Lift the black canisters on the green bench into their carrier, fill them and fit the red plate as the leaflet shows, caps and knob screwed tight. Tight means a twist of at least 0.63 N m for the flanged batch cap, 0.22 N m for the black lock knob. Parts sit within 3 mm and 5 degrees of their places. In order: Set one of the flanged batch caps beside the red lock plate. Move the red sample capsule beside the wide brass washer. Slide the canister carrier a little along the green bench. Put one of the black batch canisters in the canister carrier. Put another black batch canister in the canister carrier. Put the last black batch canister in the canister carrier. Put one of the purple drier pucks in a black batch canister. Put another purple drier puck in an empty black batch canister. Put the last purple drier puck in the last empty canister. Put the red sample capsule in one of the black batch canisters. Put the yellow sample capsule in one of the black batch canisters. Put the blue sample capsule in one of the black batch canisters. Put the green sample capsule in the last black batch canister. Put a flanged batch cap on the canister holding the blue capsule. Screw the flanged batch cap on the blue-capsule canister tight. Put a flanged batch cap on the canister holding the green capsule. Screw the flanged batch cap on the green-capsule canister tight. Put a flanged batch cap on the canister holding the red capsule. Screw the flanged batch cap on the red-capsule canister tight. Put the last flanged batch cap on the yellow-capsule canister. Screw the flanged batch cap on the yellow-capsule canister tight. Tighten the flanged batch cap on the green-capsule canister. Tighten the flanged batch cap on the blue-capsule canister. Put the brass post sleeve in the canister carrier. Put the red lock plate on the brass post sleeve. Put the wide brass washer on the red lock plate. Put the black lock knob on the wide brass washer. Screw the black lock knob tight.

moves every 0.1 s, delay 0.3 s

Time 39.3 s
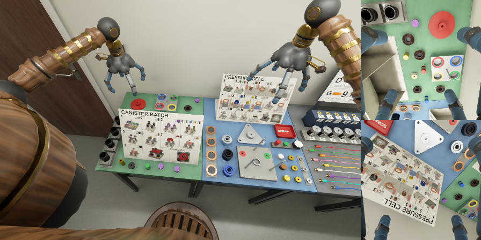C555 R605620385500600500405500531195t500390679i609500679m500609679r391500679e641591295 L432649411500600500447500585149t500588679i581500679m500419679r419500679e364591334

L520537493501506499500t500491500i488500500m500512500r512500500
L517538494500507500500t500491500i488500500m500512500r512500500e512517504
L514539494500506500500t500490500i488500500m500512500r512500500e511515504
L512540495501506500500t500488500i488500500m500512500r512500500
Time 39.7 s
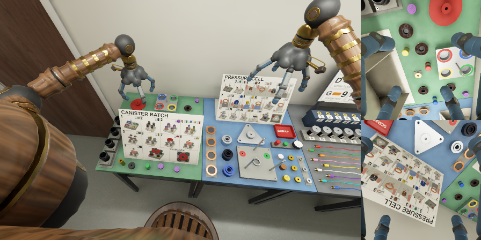C555 R605620385500600500405500531195t500390679i609500679m500609679r391500679e641591295 L443665408500600500456500590123t500576679i566500679m500434679r433500679e369600335

L510540496501505500500t500488500i487500500m500513500r513500500e513527497
L507540497501505499500t500488500i487500500m500513500r513500500e513528495
L504537497501504500500t500487500i494500500m500506500r506500500
L502530498501502500500t500487500i494500500m500506500r506500500
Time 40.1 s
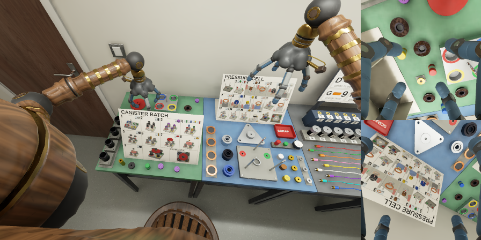C555 R605620385500600500405500531195t500390679i609500679m500609679r391500679e641590295 L449683407500600500465500594095t500563679i552500679m500448679r448500679e374608335

L501520498501501500500t500487500
L501508499501501500500t500495498i489500497m500511497r511500497
Lt500498500i498500500m500502500r502500500
L500498498500500500500t500498500i501500500m500499500r499500500
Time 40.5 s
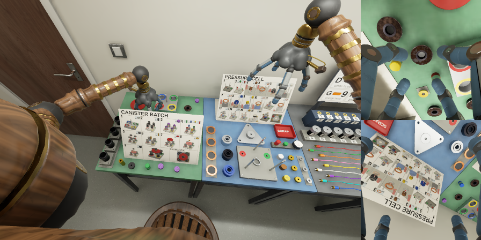C555 R605620385500600500405500531195t500390679i609500679m500609679r391500679e641590295 L451699406500600500470500595069t500546679i542500679m500458679r458500679e377616333

hold
L500506499
L501518499
L501526499
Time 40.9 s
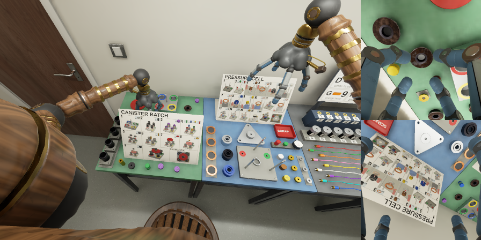C555 R605620385500600500405500531195t500390679i609500679m500609679r391500679e641590295 L451700406500600500470500596060t500541679i539500679m500461679r461500679e376616333

L501526499
L501519499
hold
L500500498
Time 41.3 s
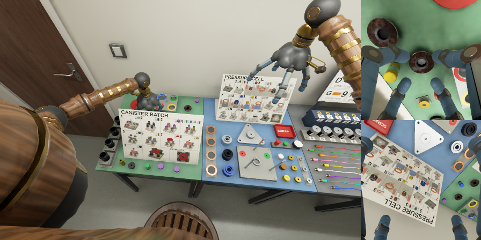C555 R605620385500600500405500531195t500390679i609500679m500609679r391500679e641590295 L451708406500600499470501595060t500540679i540500679m500460679r460500679e379620332

hold
Lt500495500i495500500m500505500r505500500
Lt500490500i490500500m500510500r510500500
Lt500496499i494500498m500506498r506500498
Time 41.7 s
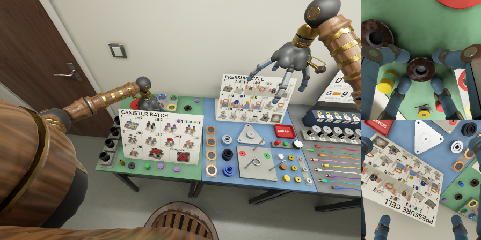C555 R605620385500600500405500531195t500390679i609500679m500609679r391500679e641590295 L451712406500600500470500596060t500540679i540500679m500460679r460500679e380621332

Lt500493496i488500494m500512494r512500494
Lt500488493i482500490m500519490r519500490
Lt500487494i481500491m500519491r520500491
Li482500492m500518492
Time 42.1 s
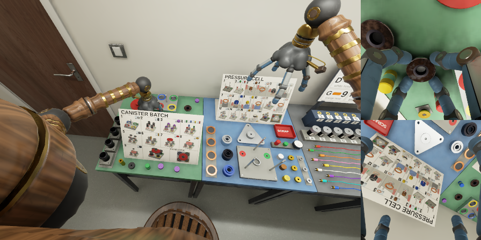C555 R605620385500600500405500531195t500390679i609500679m500609679r391500679e641590295 L451712406500600500470500596051t500535679i535500679m500465679r465500679e380621332

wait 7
L501498500
hold
L501498499
hold
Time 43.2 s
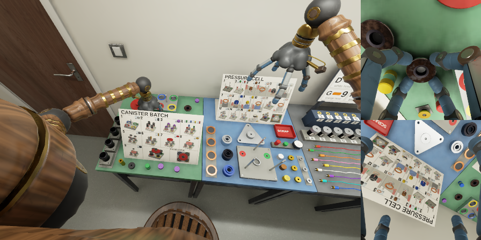C555 R605620385500600500405500531195t500390679i609500679m500609679r391500679e641590295 L451712406500600500470500596048t500534678i533500677m500467677r466500678e380621332

hold
L500489499500501500500
L499479499500503500500
L496473501500507500500
L492473504500510500500
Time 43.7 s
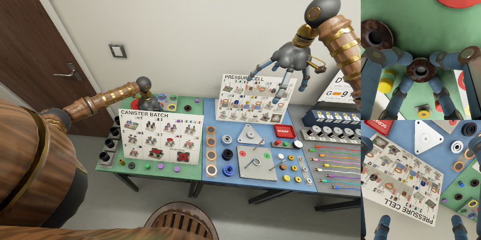C555 R605620385500600500405500531195t500390679i609500679m500609679r391500679e641590295 L451711406500600500471500596048t500534678i533500677m500467677r466500678e379620332

L486485508500511500500
L482499510500511500500
L483512509500509500500
L486518507500507500500
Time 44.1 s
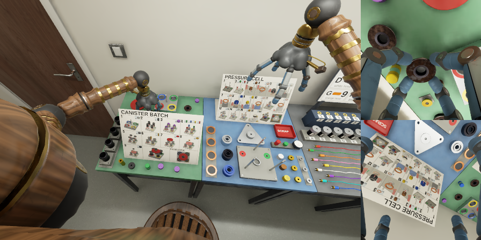C555 R605620385500600500405500531195t500390679i609500679m500609679r391500679e641590295 L449701408500600500482500598048t500534678i533500677m500467677r466500678e376614333

L493512503500505500500r519501491
L498502500
hold
hold
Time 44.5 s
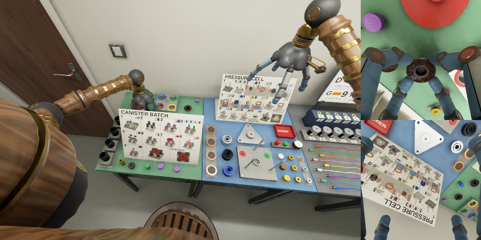C555 R605620385500600500405500531195t500390679i609500679m500609679r391500679e641590295 L442707412500600499495501600048t500534678i533500677m500467677r466500678e376615333

L501508498e505501504
L500517499
L500513499
hold
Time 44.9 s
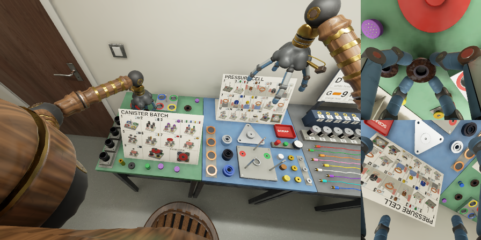C555 R605620385500600500405500531195t500390679i609500679m500609679r391500679e641590295 L442707412500600500496500600048t500534678i533500677m500467677r466500677e376615333

hold
hold
Lt500494497i491500496m500509496r510500496
Lt500499500i499500500m500501500r501500500
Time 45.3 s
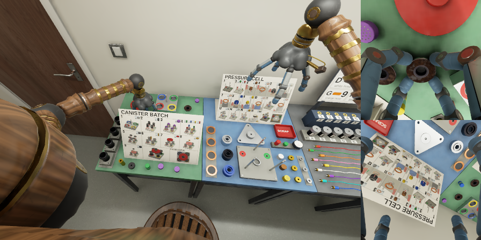C555 R605620385500600500405500531195t500390679i609500679m500609679r391500679e641590295 L441712412500600500496500600048t500534678i533500677m500467677r466500677e377616333

Lt500501500i501500500m500499500r499500500
Lt500501500i501500500m500499500r499500500
Lt500502500i501500500m500499500r499500500
hold
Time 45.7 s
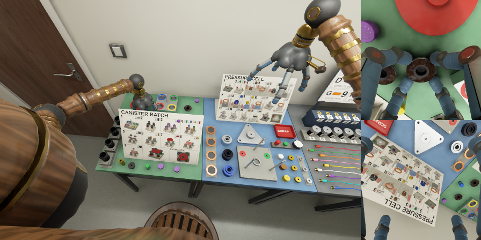C555 R605620385500600500405500531195t500390679i609500679m500609679r391500679e641590295 L441712412500600500496500600051t500535678i535500678m500465678r464500678e377616333

L501492498m500500499r500500499
L502481498500502500500
L508473498500508500500t500496501i497500501m500502501r503500501
L520471496500517500500t500491501m500506502r507500502
L531475494500524501500t500496500m500503501r504500501
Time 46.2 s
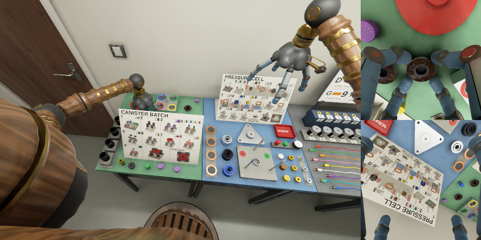C555 R605620385500600500405500531195t500390679i609500679m500609679r391500679e641590295 L442710412500600500497500600053t500537678i536500678m500464677r464500678e376615333

L537481493500528501500t500495500i495500500m500505500r505500500
L540487492500529500500t500499499i499500499m500502499r502500499
L542492492500530500500t500493497i492500496m500509496r510500496
L539498492500526500500t500499500i498500500m500502500r502500500e523492521
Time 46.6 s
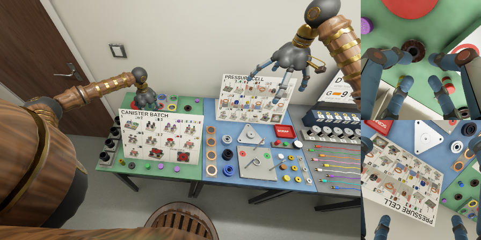C555 R605620385500600500405500531195t500390679i609500679m500609679r391500679e641590296 L452699410500600500525500597043t500531679i533500679m500468679r468500679e379608340

L532504493500519499500t500498499i496500499m500504499r504500498
L521506496500511499500t500495498i491500497m500508497r508500496
L509503497t500502501i501500501m500498501r497500501
Lt500501501i501500501m500499501r499500501
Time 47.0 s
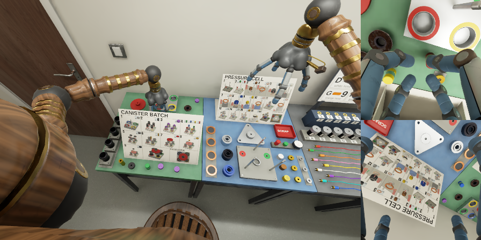C555 R605620385500600500405500531195t500390679i609500679m500609679r391500679e641591295 L469697407499600501563500578034t500527678i528500677m500473677r474500677e386605347

L499499499500500500500t500504502i505500503m500494503r493500503
L500499499t500502501
Lr497500502
L499504499
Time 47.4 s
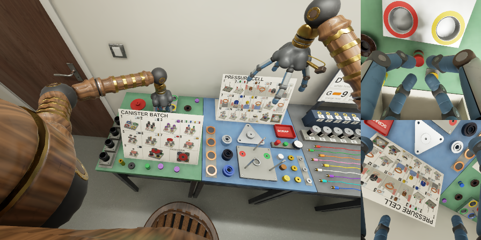C555 R605620385500600500405500531195t500390679i609500679m500609679r391500679e641591295 L473698407500600500568500574033t500527678i526500677m500474677r475500677e388605348

L497512501
L496517501500501499500
L498517500
L499512499
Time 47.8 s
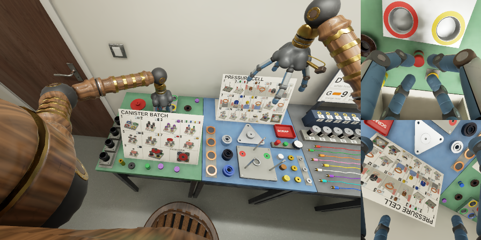C555 R605620385500600500405500531195t500390679i609500679m500609679r391500679e641591295 L472700407500600500568500574037t500529679i528500679m500472679r471500679e389607348

hold
L501500499
Lt500498500i498500500m500502500r504500499
Lt500492500i492500500m500508500r509500499
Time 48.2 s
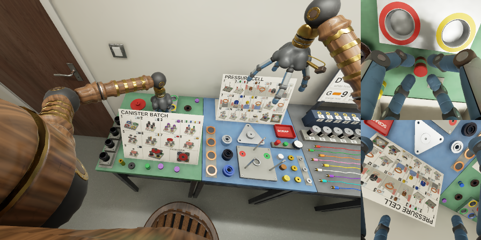C555 R605620385500600500405500531195t500390679i609500679m500609679r391500679e641591295 L471707407501600500568500573037t500529679i528500679m500472679r471500679e389609347

Lt500488500i488500500m500512500r512500500
Lt500498499i498500499m500502499r502500499
Lt500496498i493500497m500507497r507500497
Lt500493495i489500493m500512493r512500493
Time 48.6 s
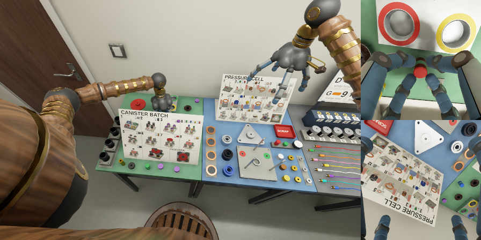C555 R605620385500600500405500531195t500390679i609500679m500609679r391500679e641591295 L471707407501600500568500573024t500521679i522500679m500478679r478500679e389610347

Lt500490496i485500493m500515493r515500493
hold
Lt500492496r513499493
hold
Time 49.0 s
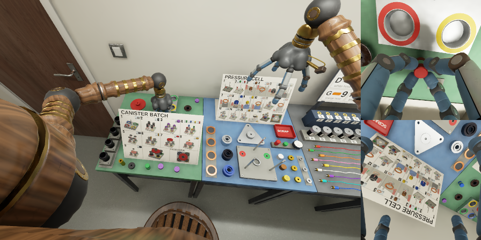C555 R605620385500600500405500531195t500390679i609500679m500609679r391500679e641591295 L471707407501600500568500573020t500520678i520500678m500480678r480501678e389610347

hold
L499489496
L497480491
L491480478
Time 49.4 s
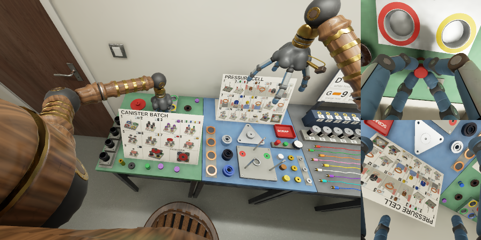C555 R605620385500600500405500531195t500390679i609500679m500609679r391500679e641591295 L472707407501600500568500573020t500520678i520500678m500480678r481501678e389610347

L486486465
L486498465e480500485
L489508473
L495507486
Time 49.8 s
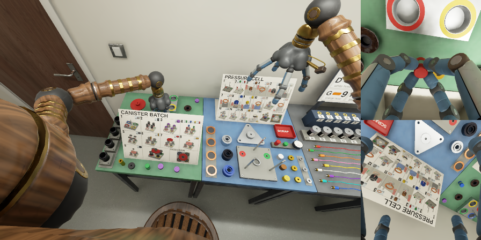C555 R605620385500600500405500531195t500390679i609500679m500609679r391500679e641591295 L468699398501600501568499573020t500520678i520500678m500480678r481501678e381607342

L500502495
hold
hold
L499509498
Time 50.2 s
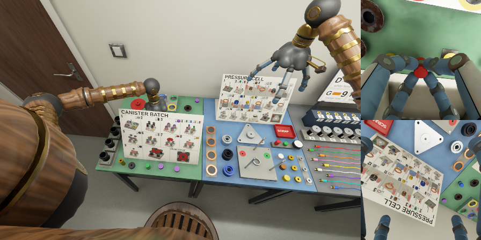C555 R605620385500600500405500531195t500390679i609500679m500609679r391500679e641590296 L465702392501600501568499573020t500520678i520500678m500480678r481501678e377608339

L499517498
L499513499
hold
L500499499
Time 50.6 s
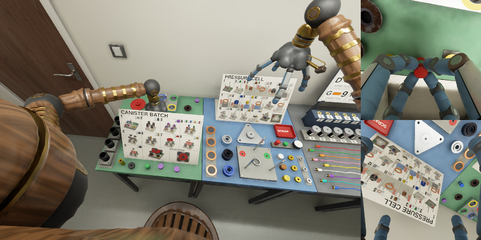C555 R605620385500600500405500531195t500390679i609500679m500609679r391500679e641590295 L465706391501600500568500573020t500520678i520500678m500480678r481501678e378610338

hold
Lt500494497i490501495m501510495r510499495
Lt500498499i497500498m500503498r503500498
Lt500501500i501500500m500499500r499500500
Lt500501500i501500500m500499500r499500500
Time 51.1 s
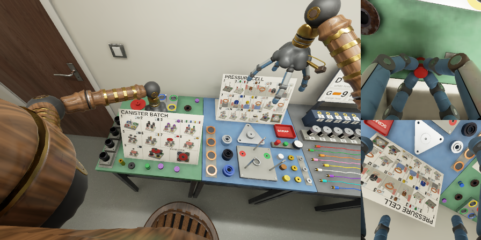C555 R605620385500600500405500531195t500390679i609500679m500609679r391500679e641590295 L465707391501600500568500573020t500520678i520500678m500480678r481501678e378610338

Lt500502500i502500500m500498500r498500500
Lt500502500i502500500m500498500r498500500
Lt500502500i502500500m500498500r498500500
Lt500502500i502500500m500498500r498500500
L501497499t500502500i502500500m500498500r498500500
L501486499500499500500
L501474501500497500500r498499501
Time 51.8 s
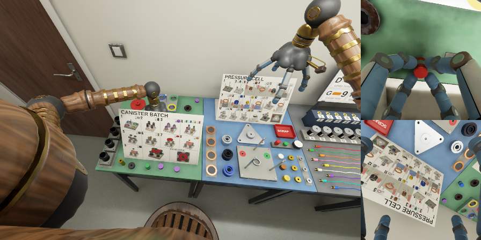C555 R605620385500600500405500531195t500390679i609500679m500609679r391500679e641590295 L465707391501600500568500573027t500523678i523500678m500477678r477501678e378610338

L502465509500492500500t500501501i501500501m500499501
L505461519500486501500
L508464531500480501500i501500500
L510470540500476500500
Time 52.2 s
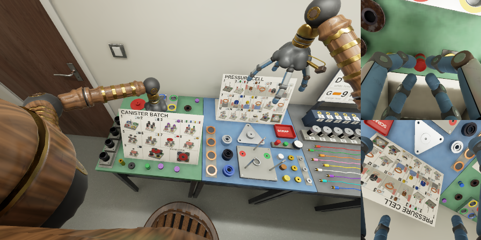C555 R605620385500600500405500531195t500390679i609500679m500609679r391500679e641590295 L465697393501600500564499577030t500525678i525500679m500475679r475500679e377606339

L511477545499475500500
L511482547500475500500e533491526
L511486548501475500500
L511490548501478500500
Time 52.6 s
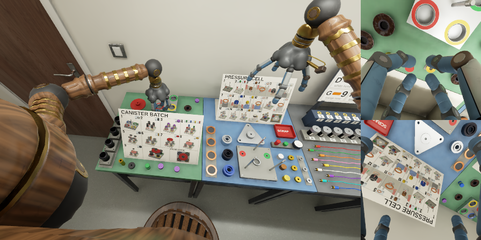C555 R605620385500600500405500531195t500390679i609500679m500609679r391500679e641590295 L469684411500600499533501594032t500526679i526500679m500474679r475500679e386603348

L510498540501484501500
L507504529501489501500
L503504515
L501501503502499500500
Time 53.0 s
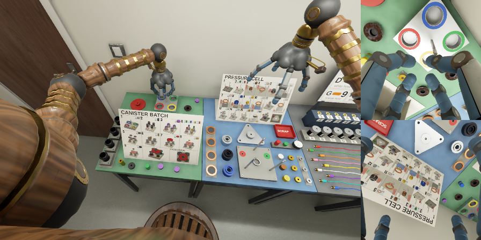C555 R605620385500600500405500531195t500390679i609500679m500609679r391500679e641591295 L474680431500600498501502600032t500526679i526500679m500474679r475500679e401600357

L499499498
L499499498
hold
hold
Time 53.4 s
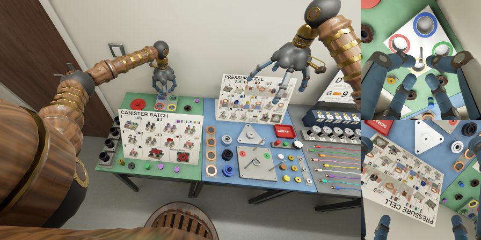C555 R605620384500600500405500531195t500390679i609500679m500609679r391500679e641591295 L475681435500600499496501600032t500526679i526500679m500474679r475500679e404600359

hold
L501500499
hold
hold
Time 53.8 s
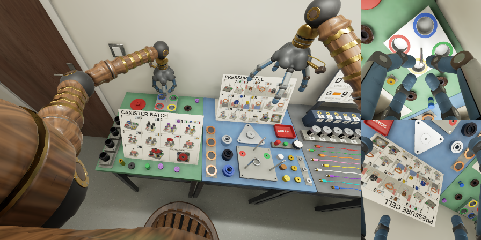C555 R605620385500600500405500531195t500390679i609500679m500609679r391500679e641591295 L475682435500600500496500600032t500526679i526500679m500474679r475500679e404600359

hold
L500512499t500499500i499500501m500501500r501500500
L500526499e509509500
L500533498i499500500
L499532499501500500500
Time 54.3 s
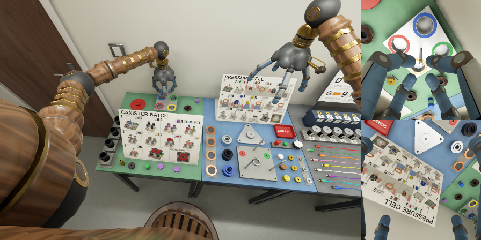C555 R605620385500600500405500531195t500390679i609500679m500609679r391500679e641591295 L475682435500600500496500600032t500526679i526500679m500474679r475500679e404601359

L500529498
L500524498
L500513498
hold
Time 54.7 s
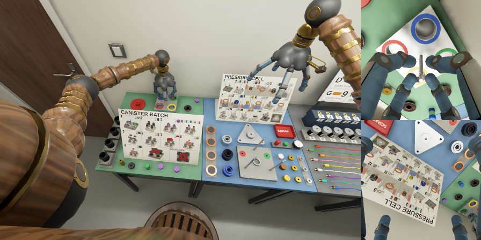C555 R605620385500600500405500531195t500390679i609500679m500609679r391500679e641590295 L475697435500600499496501600030t500525679i525500679m500475679r475500679e407607357

hold
L500499499t500497500i497500500m500504500r503500500
Lt500494500i495500500m500506500r505500500
L500499499i495500500m500506500r505500500
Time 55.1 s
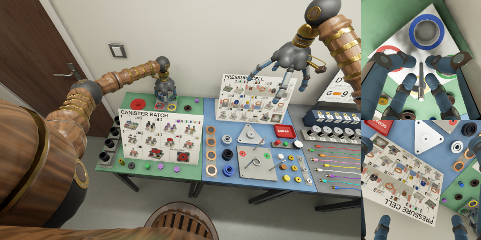C555 R605620385500600500405500531195t500390679i609500679m500609679r391500679e641590295 L475702435500600500497500600030t500525679i525500679m500475679r475500679e408609357

Lt500494500i495500500m500506500r506500500
Lt500494500i495500500m500506500r506500500
Lt500494500i494500500m500507500r506500500
Lt500494499i494500499m500507499r506500499
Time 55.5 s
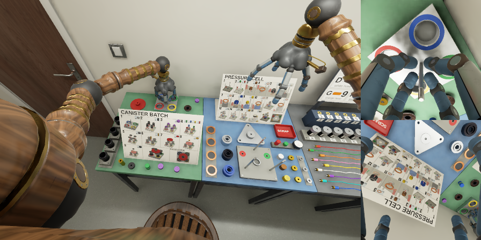C555 R605620385500600500405500531195t500390679i609500679m500609679r391500679e641590295 L475702435500600500497500600019t500519679i520500679m500481680r480500679e408609357

Lt500494499i494500499m500507499r506500499
Lt500499500i494500500m500507499r506500500
Lt500500499m500502499r504500500
Lt500497498i498500498m500505497r503500498
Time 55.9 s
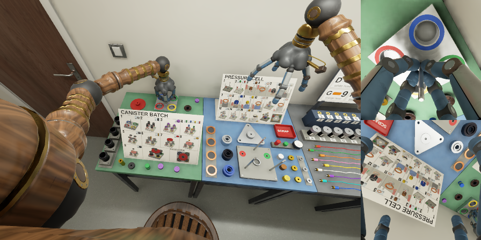C555 R605620385500600500405500531195t500390679i609500679m500609679r391500679e641590295 L475702435500600500497500600006t500513679i514500679m500488680r486500679e408609357

Lt500490495i491500493m500512493r510500493
Lt500486493i483500489m500519489r518500489
Lt500484491i479500487m500524485r522500486
hold
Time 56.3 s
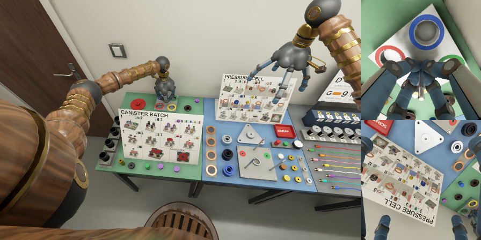C555 R605620385500600500405500531195t500390679i609500679m500609679r391500679e641590295 L475702435500600500497500600005t500513679i512500680m500489680r488500680e408609357

hold
hold
L500497498
L499497498
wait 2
L500497493
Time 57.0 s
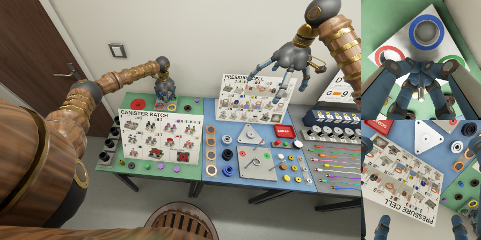C555 R605620384500600500405500531195t500390679i609500679m500609679r391500679e641590295 L475702435500600500497500600002t500511679i511500678m500490680r489500679e408609356

L501497488
L502497484i481499488m500521487
L503497482
L503497481
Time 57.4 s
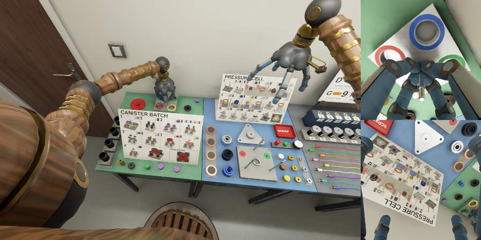C555 R605620384500600500405500531195t500390679i609500679m500609679r391500679e641590294 L475702433500600501496499600002t500512680i511501678m500491679r489501679e406610355

L504497482e498500499
L504497484
L503497487
L502497492
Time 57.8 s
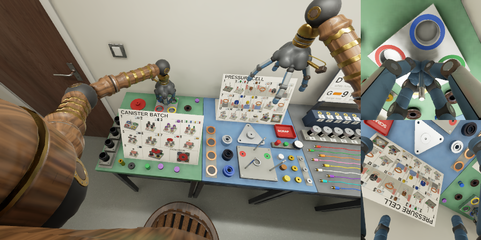C555 R605620384500600500405500531195t500390679i609500679m500609679r391500679e641590295 L476702427500600501496499600002t500512680i511501678m500491679r489501679e403611353

L502497496
hold
hold
L500499498500500500500
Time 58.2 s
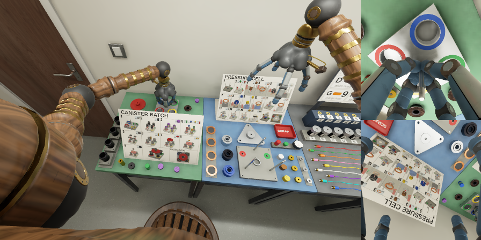C555 R605620384500600500405500531195t500390679i609500679m500609679r391500679e641590295 L476702424500600500496500600002t500512680i511501678m500491679r489500679e401611352

hold
hold
Lt500483490m499520487r520500487
L500499499
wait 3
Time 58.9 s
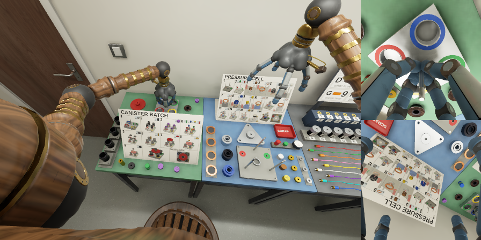C555 R605620385500600500405500531195t500390679i609500679m500609679r391500679e641590295 L476702424500600500496500600002t500512680i511501678m500490679r489500679e401611353

Lt500488493i486500492m499515491r515501491
Lt500497498i496500498m500505498r504500498
Lt500501500i501500500m500499500r499500500
Lt500501500i501500500m500499500r499500500
Lt500501499i502500499m500498499r498500499
Lt500502499i502500499m500498499r498500499
Lt500506499i506500499m500492499r494500499
Lt500511500i511500501m500487500r489500500
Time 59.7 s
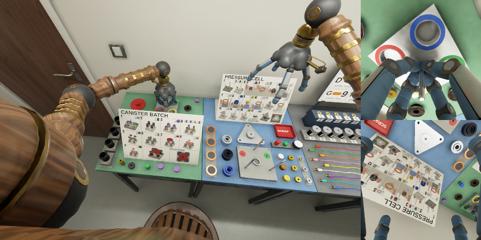C555 R605620385500600500405500531195t500390679i609500679m500609679r391500679e641590295 L476702425500600500496500600006t500514680i513501679m500488680r487500679e402611353

Lt500509500
Lm500493500
Lt500501500i503499500
hold
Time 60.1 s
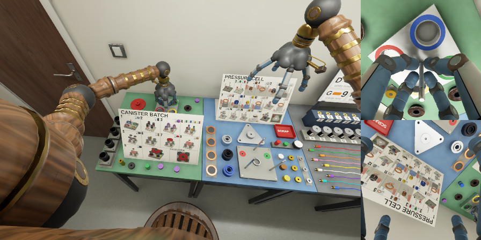C555 R605620385500600500405500531195t500390679i609500679m500609679r391500679e641590295 L476702425500600500496500600027t500524679i522501679m500478679r478500678e402611353

L500496498
L502485498
L502474498
L501470499
L500470499
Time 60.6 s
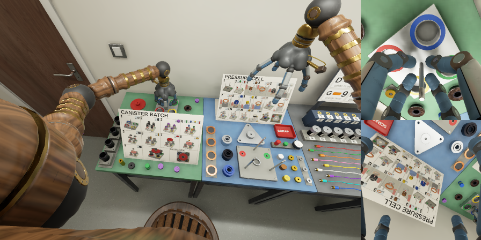C555 R605620385500600500405500531195t500390679i609500679m500609679r391500679e641590295 L476701424500600500496500600030t500525679i525500679m500475679r475500679e401610353

L500471498
L498472498e498486505
L491475495e493487502
L481478491499498500500e484491495
